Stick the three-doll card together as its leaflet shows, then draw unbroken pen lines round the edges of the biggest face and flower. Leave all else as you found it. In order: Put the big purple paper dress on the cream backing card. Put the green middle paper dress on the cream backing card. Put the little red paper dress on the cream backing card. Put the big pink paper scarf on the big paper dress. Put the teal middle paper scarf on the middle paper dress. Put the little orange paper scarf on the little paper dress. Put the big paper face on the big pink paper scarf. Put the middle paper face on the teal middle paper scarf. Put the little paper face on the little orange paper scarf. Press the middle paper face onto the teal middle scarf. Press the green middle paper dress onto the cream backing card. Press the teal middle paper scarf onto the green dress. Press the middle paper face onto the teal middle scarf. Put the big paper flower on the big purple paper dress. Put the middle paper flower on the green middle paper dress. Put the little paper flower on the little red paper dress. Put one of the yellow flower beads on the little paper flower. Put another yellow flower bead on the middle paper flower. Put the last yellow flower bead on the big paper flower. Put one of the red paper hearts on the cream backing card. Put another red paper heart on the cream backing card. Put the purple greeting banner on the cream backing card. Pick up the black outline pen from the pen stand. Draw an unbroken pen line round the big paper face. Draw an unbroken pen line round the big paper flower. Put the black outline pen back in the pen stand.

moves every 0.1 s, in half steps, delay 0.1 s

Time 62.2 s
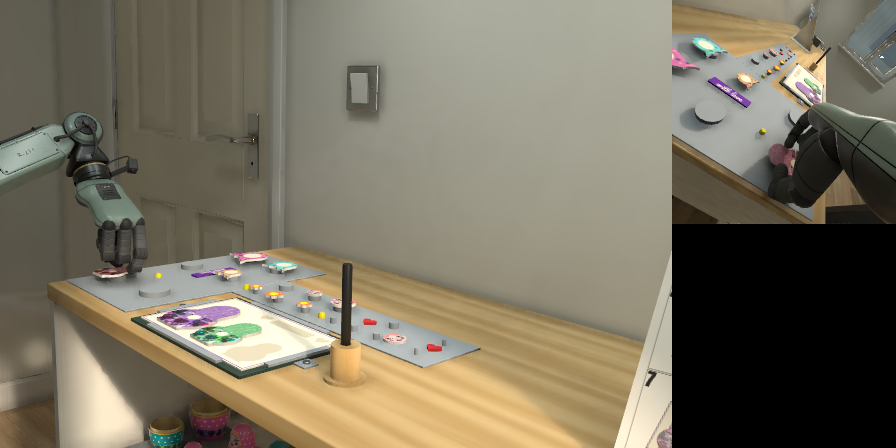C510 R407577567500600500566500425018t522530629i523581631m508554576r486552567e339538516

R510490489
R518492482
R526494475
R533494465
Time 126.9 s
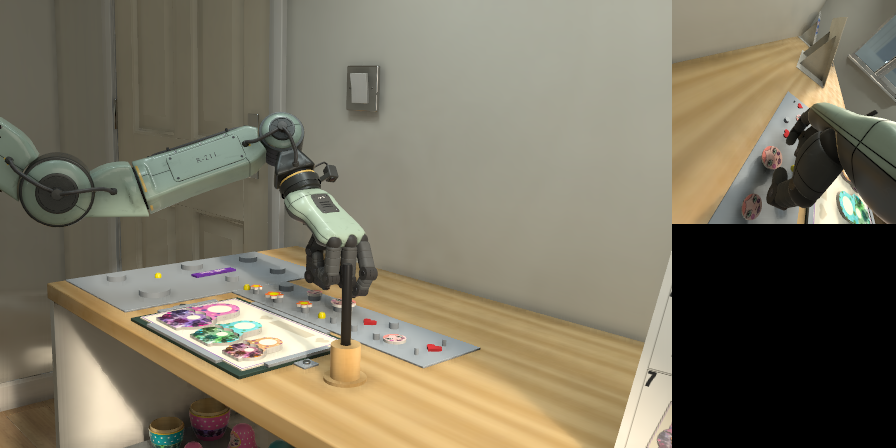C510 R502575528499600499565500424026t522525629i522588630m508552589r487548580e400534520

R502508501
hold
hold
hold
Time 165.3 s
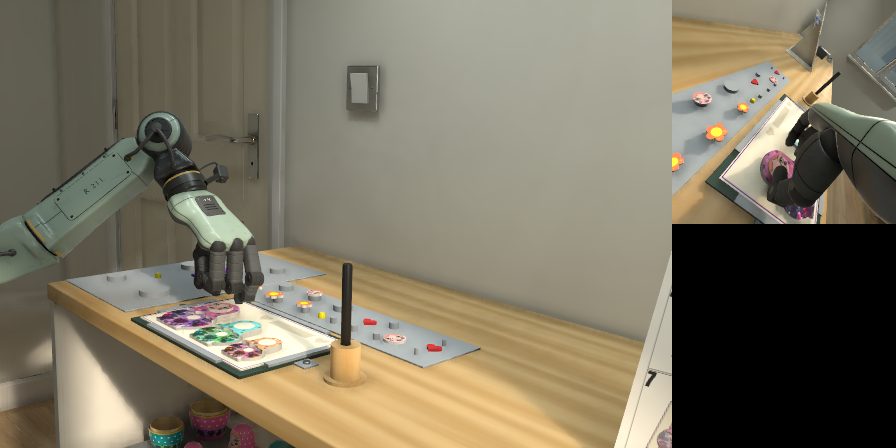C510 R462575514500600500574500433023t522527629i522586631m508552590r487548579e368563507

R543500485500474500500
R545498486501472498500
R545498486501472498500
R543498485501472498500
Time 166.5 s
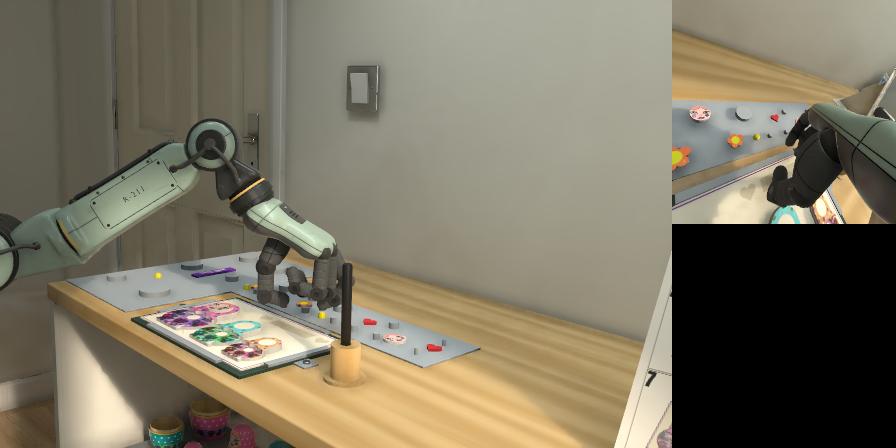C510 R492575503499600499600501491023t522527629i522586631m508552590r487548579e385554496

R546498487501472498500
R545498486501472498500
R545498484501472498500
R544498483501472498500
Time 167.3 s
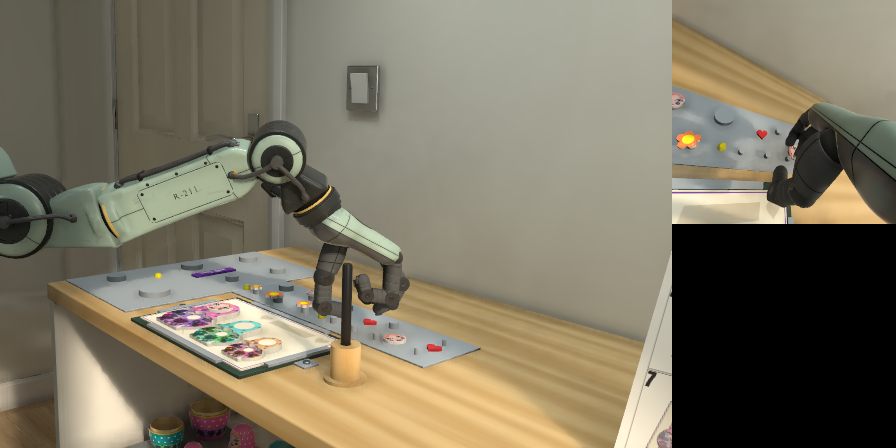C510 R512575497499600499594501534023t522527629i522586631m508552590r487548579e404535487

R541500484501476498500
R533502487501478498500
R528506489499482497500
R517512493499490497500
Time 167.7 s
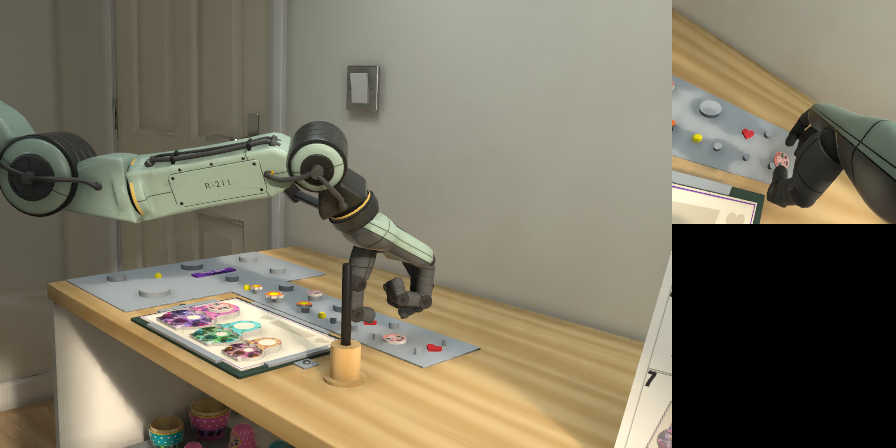C510 R520575493499600499586501550023t522527629i522586631m508552590r487548579e413521483

R505516498501496498500
R499514502
hold
hold
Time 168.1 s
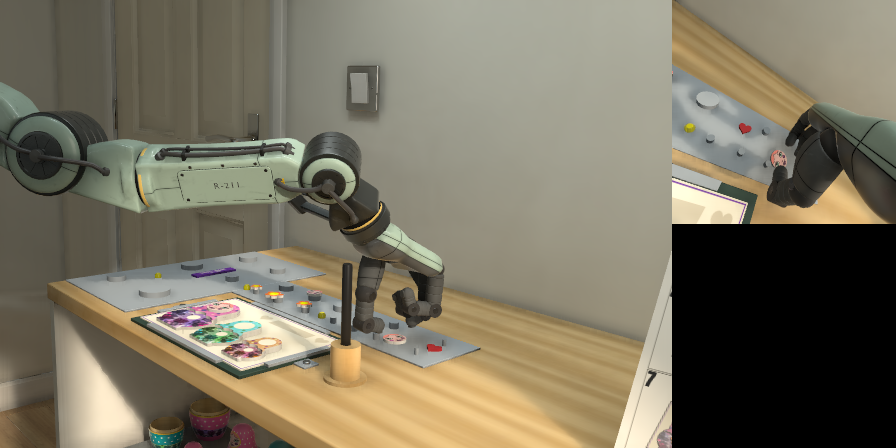C510 R522578493500600499585500553023t522527629i522586631m508552590r487548579e414520482

hold
hold
R500502500
R500504500
R501506498
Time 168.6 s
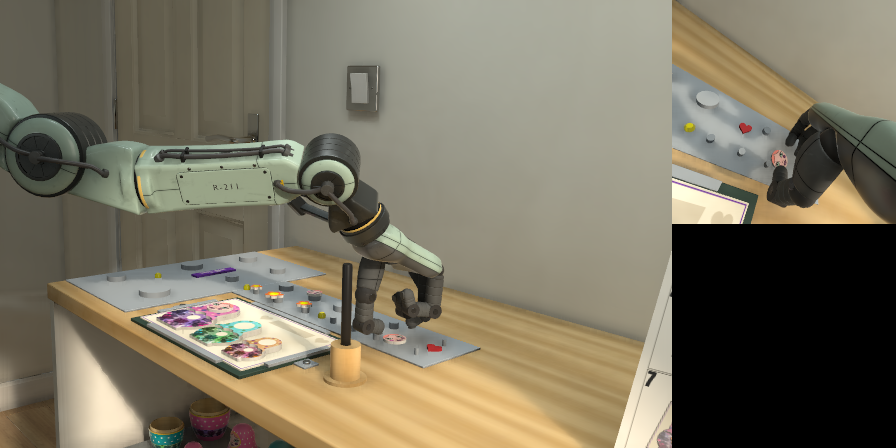C510 R522579493500600499585500553023t522527629i522586631m508552590r487548579e414520482

R500508500
R500508500
R500508500
R500506500
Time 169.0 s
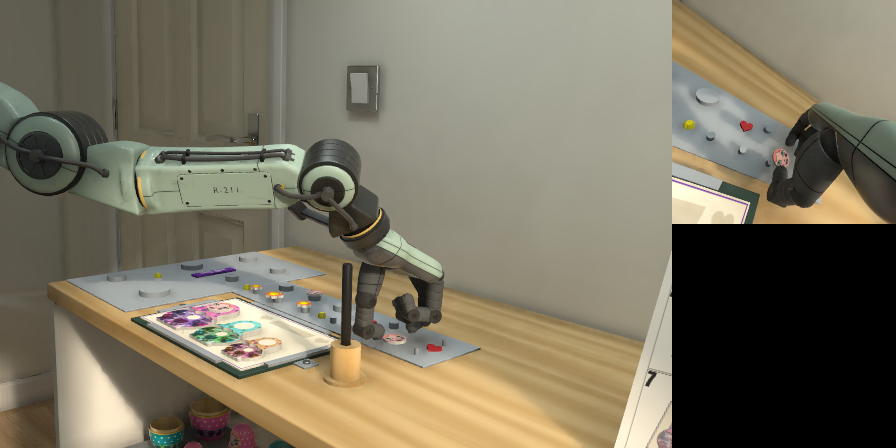C510 R522580493500600499585500553023t522527629i522586631m508552590r487548579e414519482

hold
R499504502
hold
hold
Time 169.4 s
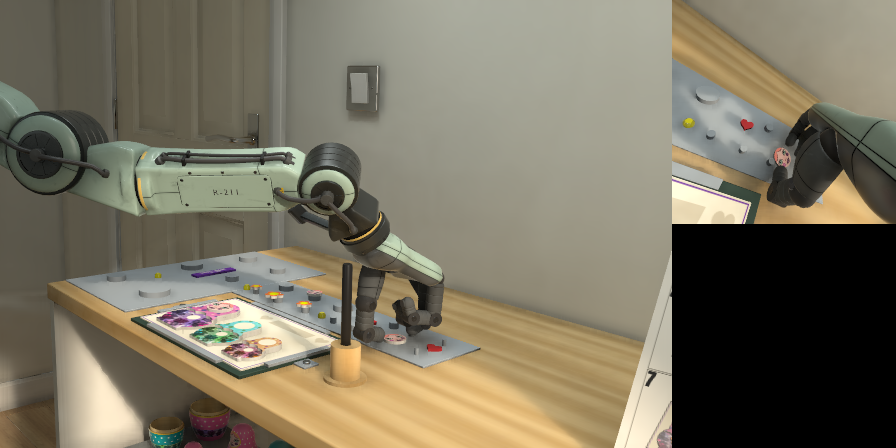C510 R522581493500600499585500553023t522527629i522586631m508552590r487548579e414519482

hold
Rt500502500i500498500
Rt500505500i501494500
hold
Ri501494500
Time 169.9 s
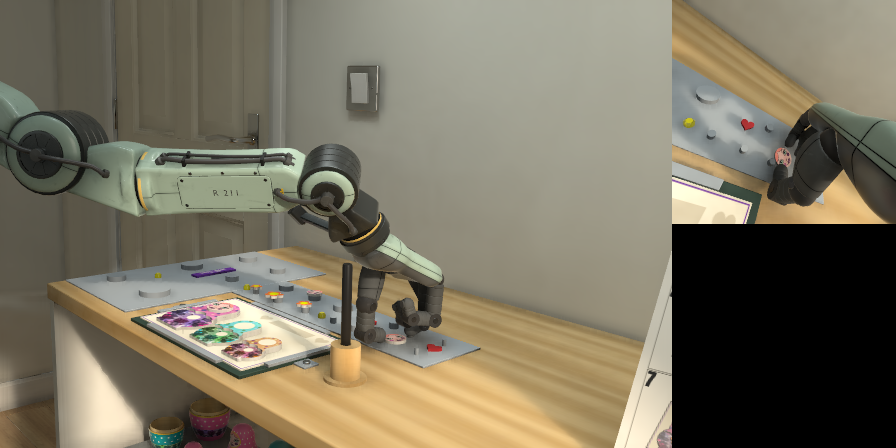C510 R522581493501600499585500553016t522531629i523581631m508552590r487548579e414519482

Rt500502500i501494500
Ri501494500
Rt500502500i501494500
Rt500500499i500498499
R498500499t500503498i500496497m500500497r500501497
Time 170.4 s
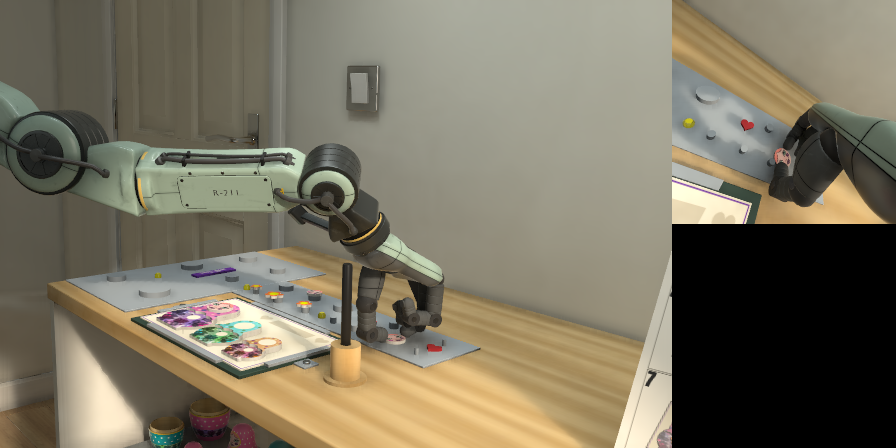C510 R522581493501600499585500553013t522532629i524576632m508552590r487548579e414519482

Rm500500496r500500496
Rt501505498i501494497
Ri501493497m500500496r500500497
Rt500504498m500500496r500500497
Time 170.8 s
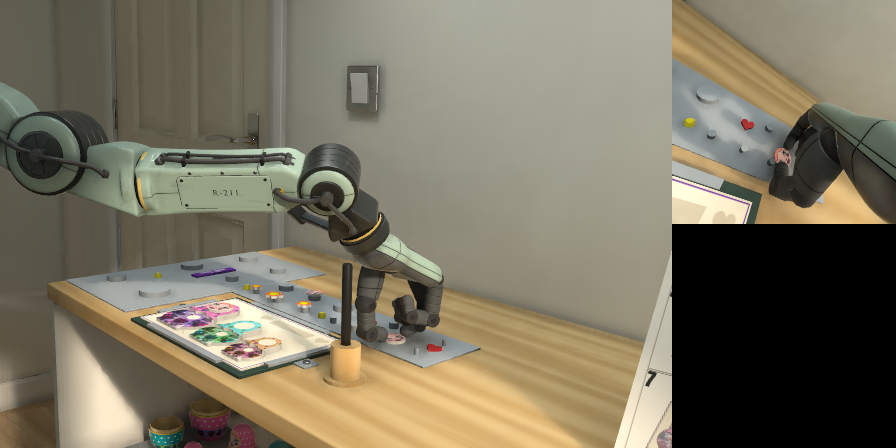C510 R522581493500600499585500553012t523533629i523577631m508552585r487548575e414519482

Rm500500496r500500497
Rm500500496r500501497
Rm500500496r500501497
R500496500
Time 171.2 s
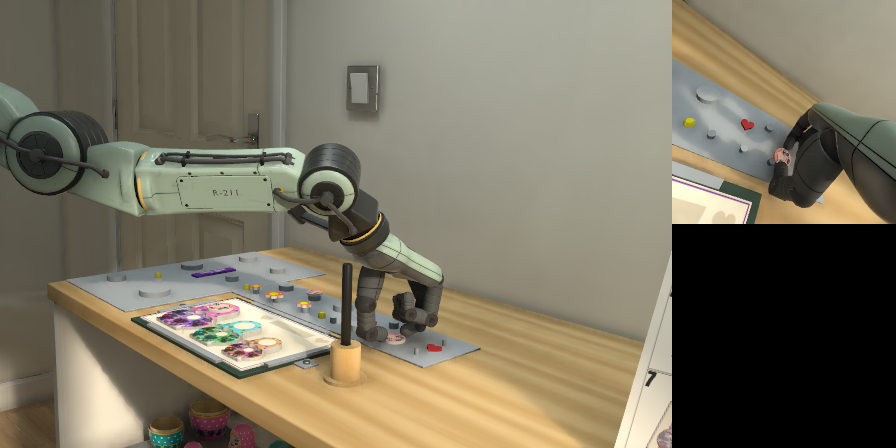C510 R522581493500600499585500553012t523533629i523577631m508553579r487549571e414519482

R500490500m500501497r500501497
R500488500
R498486499
R498480499t499504498m500501499r500502499
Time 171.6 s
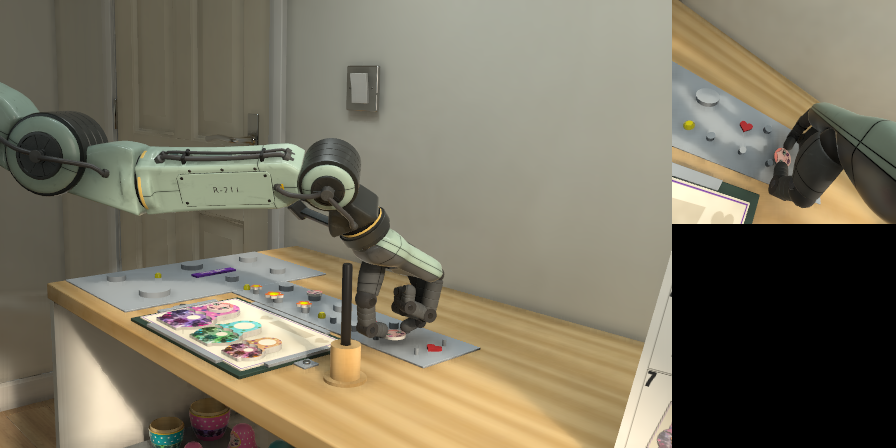C510 R522579493501600499585500553013t523533629i523577631m508554577r487550568e414520482

R498478499499502502500
R493480501500508500500
R483484503500514500500
R472492502500518500500
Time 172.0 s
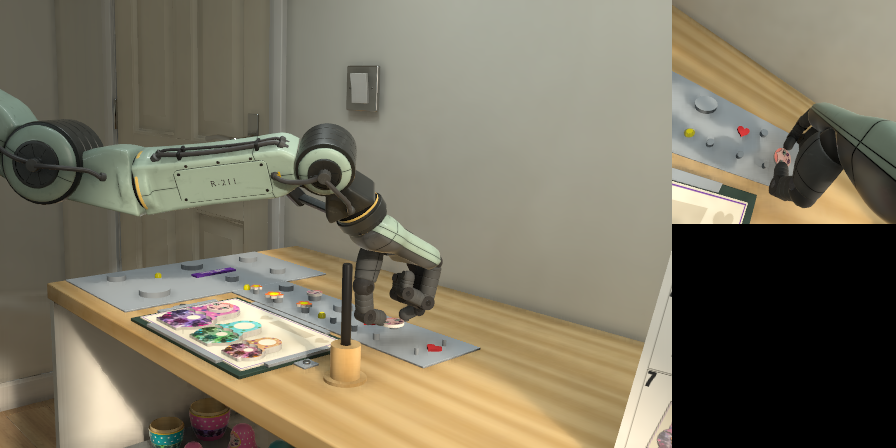C510 R520575493500600499588500548013t522533629i523577631m508554576r487552567e411525483

R468498502500522500500
R463502502499526502500
R462502501499528502500
R460500501500530500500
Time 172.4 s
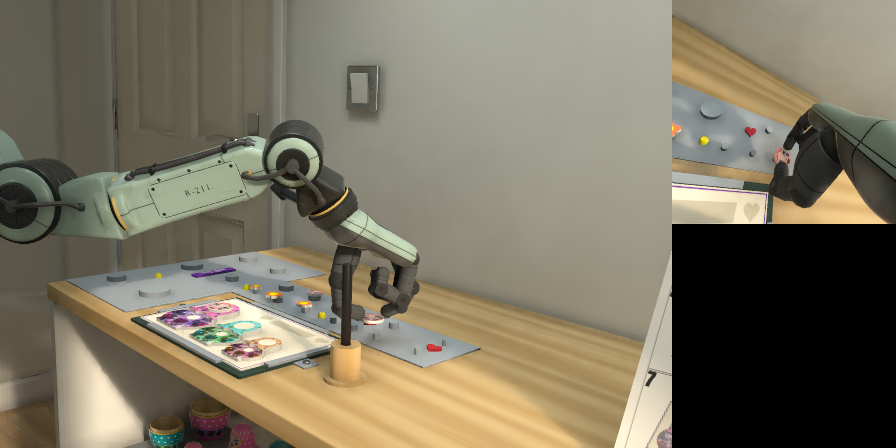C510 R512574493500600499595500530013t522533629i523577631m508554576r487552567e402538486

R460500501500530500500
R462500501499528502500
R461500503499528502500
R461500503499530502500
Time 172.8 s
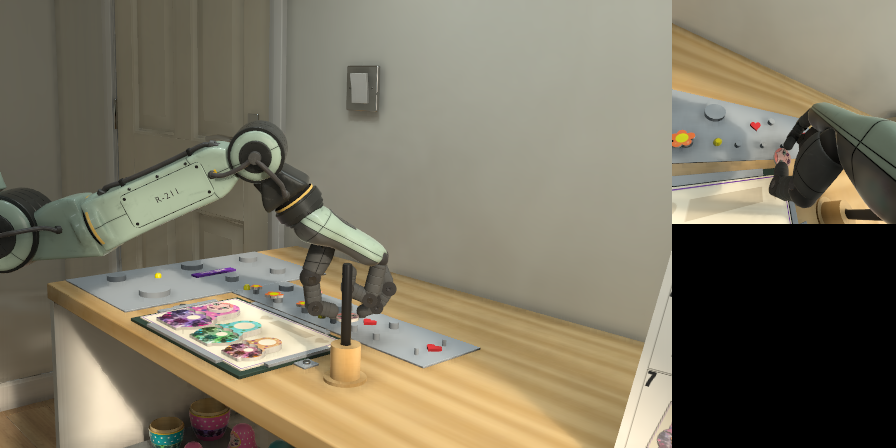C510 R503574493501600499600499508013t522533629i523577631m508554576r487552567e393548490

R461500503500530500500
R461500503500530500500
R461502503499528502500
R462502501499528502500
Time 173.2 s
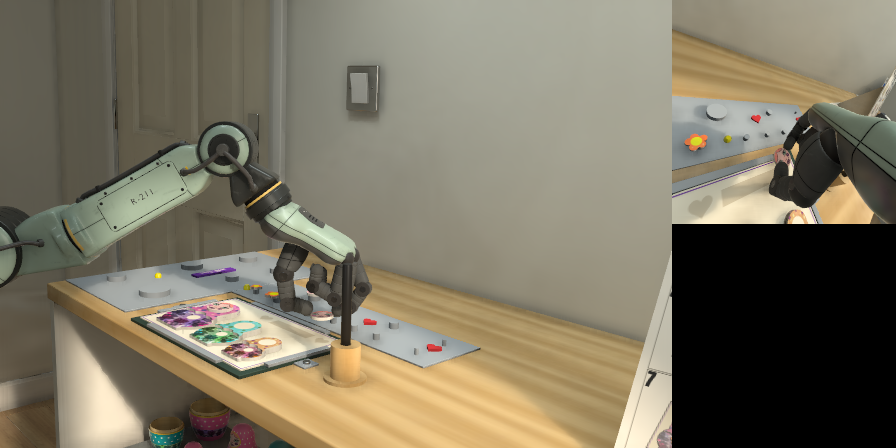C510 R494574494501600499599499485013t522533629i523577631m508554576r487552567e386554493

R461502503501530503500
R461500503499530502500
R461500503499530502500
R461500503499528502500
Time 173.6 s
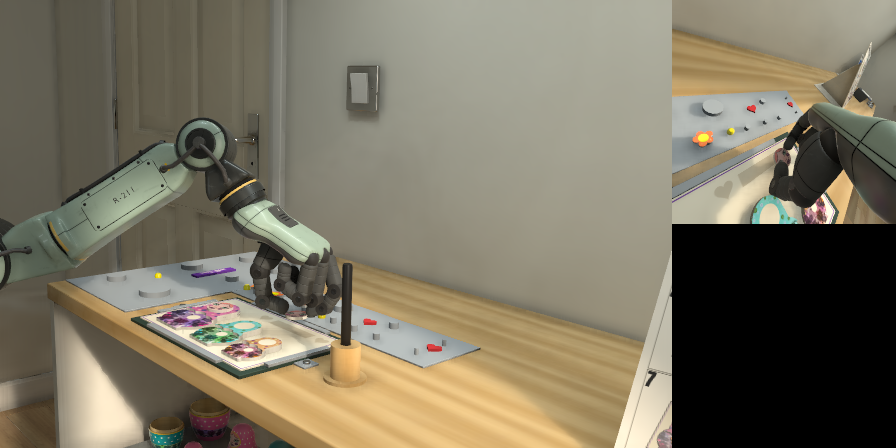C510 R485574495501600500593499463013t522533629i523577631m508554576r487552567e380558496

R461502503499528502500
R462502504499530502500
R463502502499530502500
R465500503499526502500
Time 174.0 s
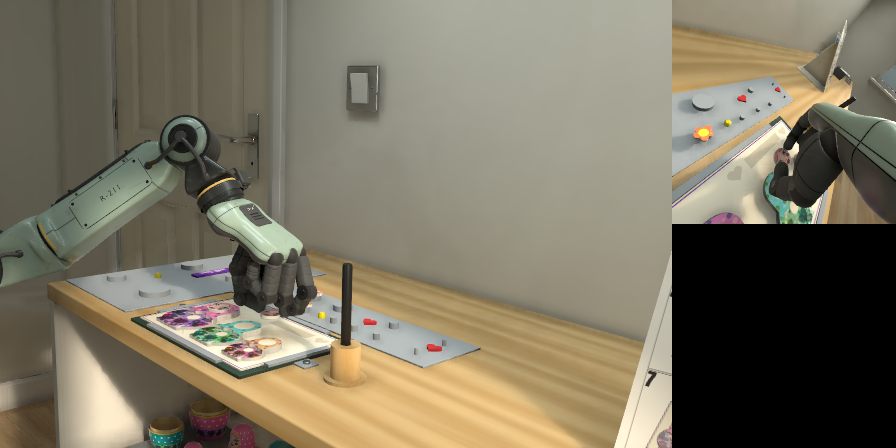C510 R477574495501600500582499443013t522533629i523577631m508554576r487552567e375561499

R468500502499524502500
R472502502499522502500
R479502503499518502500
R484504501499512502500
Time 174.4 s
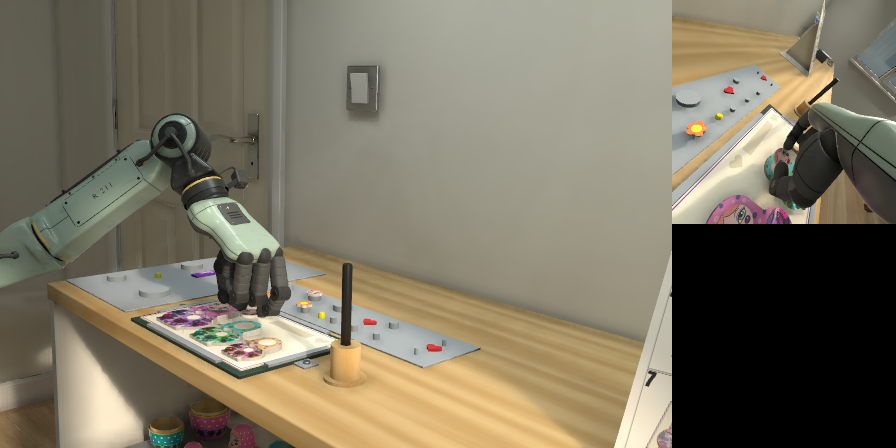C510 R470574496500600499571499430013t522533629i523577631m508554576r487552567e373562501

R489508499499508502500
R496512500
R498512499502502501500
R498508499
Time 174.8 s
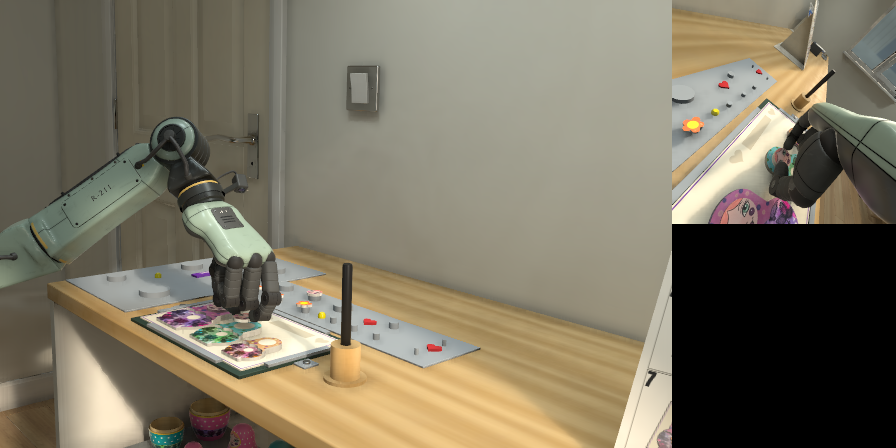C510 R469577496500600500569500427013t522533629i523577631m508554576r487552567e372562501

R500506500
hold
hold
hold
hold
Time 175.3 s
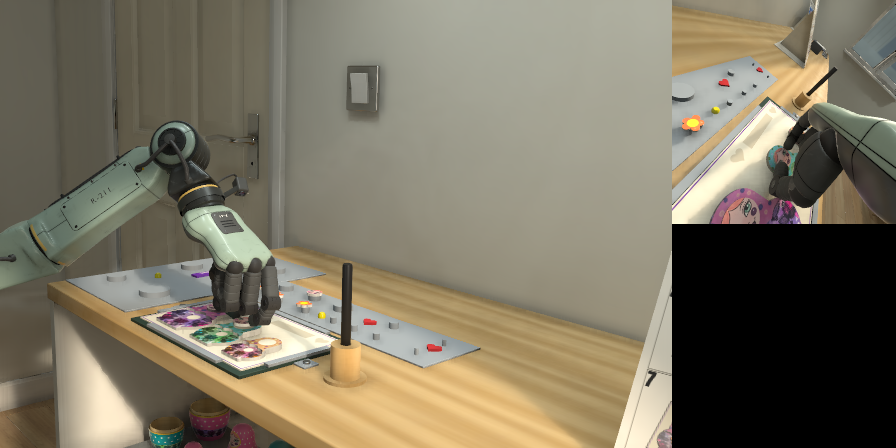C510 R469577496500600500569500427013t522533629i523577631m508554576r487552567e371562501

R498502499
hold
R500502500
hold
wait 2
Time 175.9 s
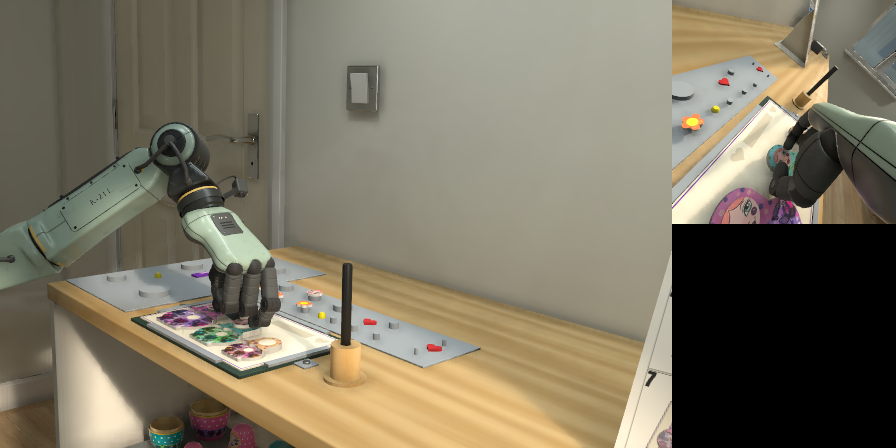C510 R469578496500600500569500427013t522533629i523577631m508554576r487552567e371563501

R500500500
hold
hold
R500502500
hold
R500502500
hold
R500502500
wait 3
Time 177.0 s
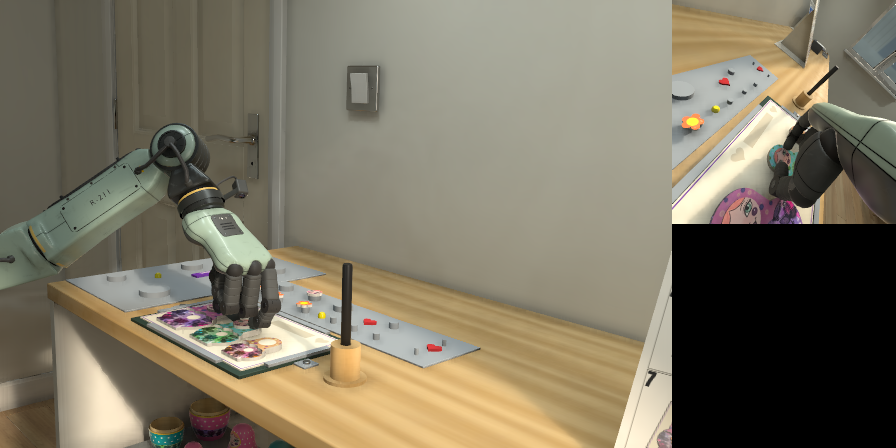C510 R469578496500600500569500427013t522533629i523577631m508554576r487552567e371563501

hold
R500502500
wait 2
Rt498502498r500499500
Rt499502498i501495498m500499502r500499502
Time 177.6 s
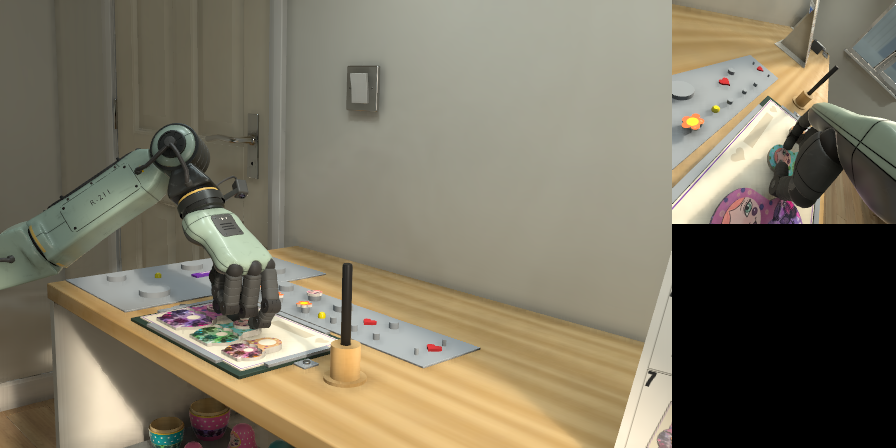C510 R469578496500600500569500427013t522533629i523577631m508554576r487552568e371563501

Rt499501499m500499504r500498503
R499500502m500499505r500499504
Ri501496498m500499504r500499504
Rt500500499m500499504r500499504
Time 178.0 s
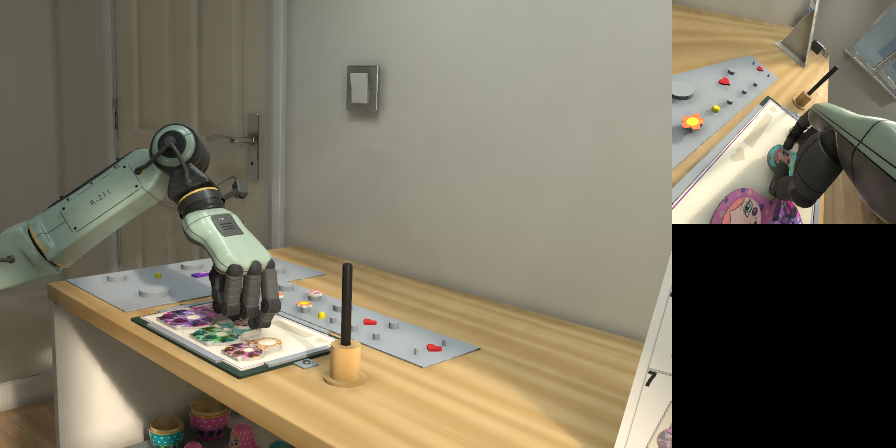C510 R469578496500600500568500427013t522533629i523577631m508553581r487550572e371563501

Ri501496499m500500503
R500498500m500500503r500499502
Ri500497499r500500502
R499498502m500500502
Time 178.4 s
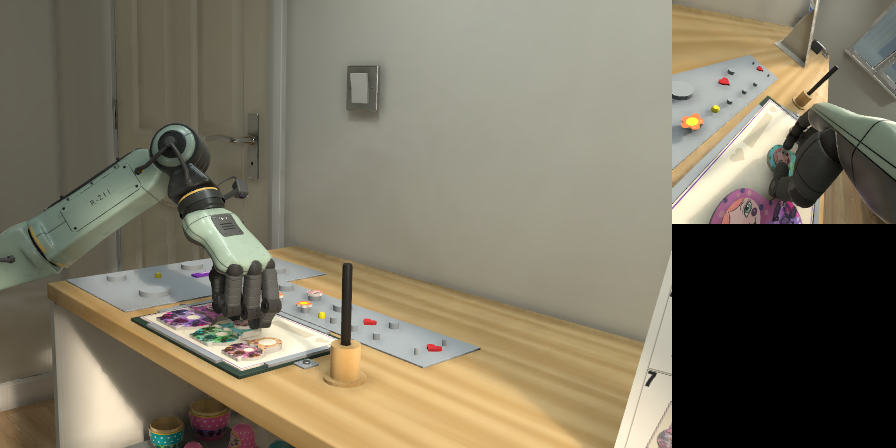C510 R469578496500600500568500427013t522532629i524576631m508552585r487549576e371563501

R499496502
Rr500500501
Rm500500501
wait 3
R497500501
R497502501
hold
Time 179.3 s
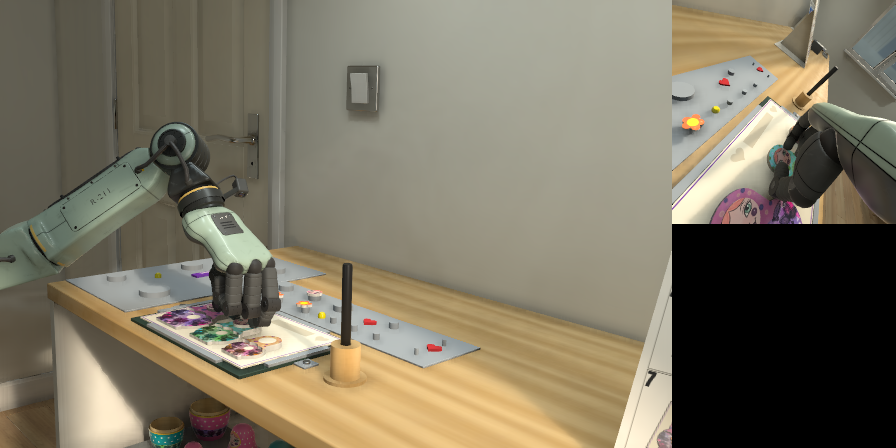C510 R469578496500600500569500427013t522533628i523577631m508552587r487549577e371563501

hold
R500500500r500500501
Rt500501500i500499500m500500503r500499503
Rt500504500i500496500
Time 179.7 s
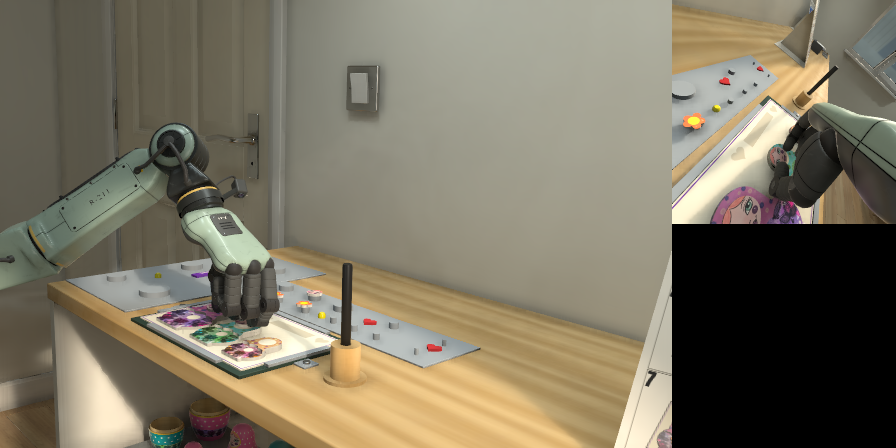C510 R469578496500600500569500427011t522533628i524574630m508552587r487549577e371563501

Rt500505500i501495500
Ri500501500
Rt500504500i500501499
Rt500499500i499504499
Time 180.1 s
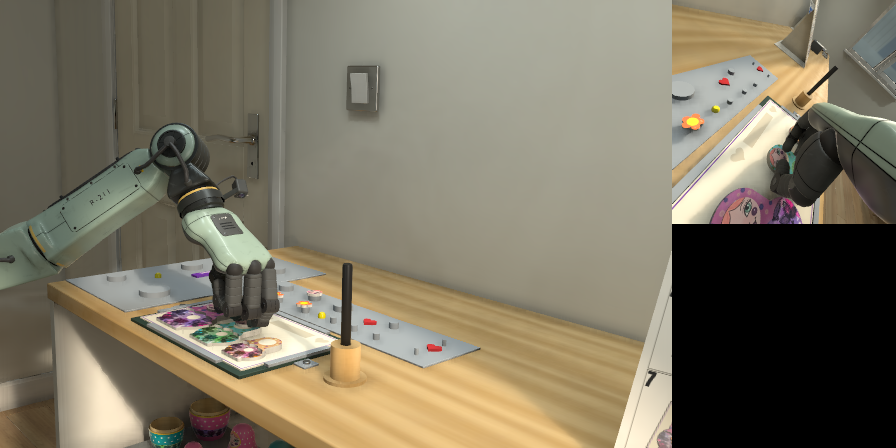C510 R469578496500600500569500427006t522538628i524573631m508552589r487548580e371563501

Rt500495501i499506500
Rt500489502i499508500
Ri499506500
Rt500493501
